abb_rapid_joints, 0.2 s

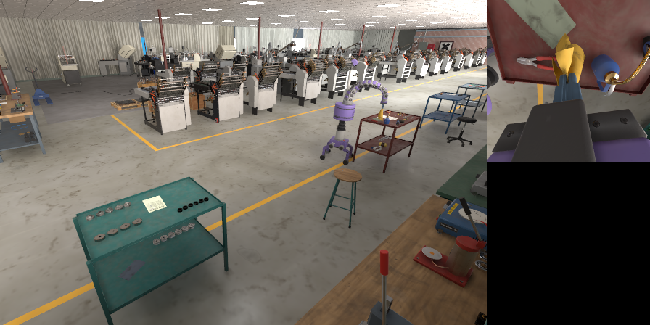R joints -41 13 26 17 -40 22 -68, 582 119 230, 0 1 -100, 100 -1 0, 2. Torso joints 154. Base. Camera 913 -4744 1256, -49 76 -43, 84 54 0
MoveAbsJ [-41.3,13.4,25.7,16.7,-40.3,21.9,-68.1], vmax, fine, tool0;
g_MoveTo 2.2;
Set_torso [154.1];
Set_base [0.0,0.0,0.0];

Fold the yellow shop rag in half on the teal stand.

MoveAbsJ [-41.3,13.4,25.7,16.8,-40.4,21.9,-68.1], vmax, fine, tool0;
g_MoveTo 0.0;
Set_base [0.0,0.1,0.0];
